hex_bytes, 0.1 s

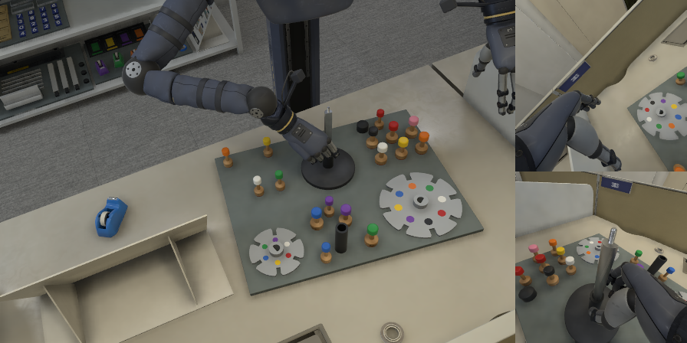R 74 952 837, 34 89 31, 67 0 -74, 23, tips 16 21 124, 15 73 125, 6 43 71, -10 40 62, -22 40 56. L 405 742 783, 0 100 0, -21 0 98, 96, tips 15 12 123, 21 -106 124, 4 -106 125, -13 -107 122, -28 -104 102. Camera 1045, -8 77 63, 99 10 0

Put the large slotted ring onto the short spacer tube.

79B7FF76A800800800C2B80080080080080080080080080080180280F800800800800800800800800800000800800800800800800800800800800800800800800800
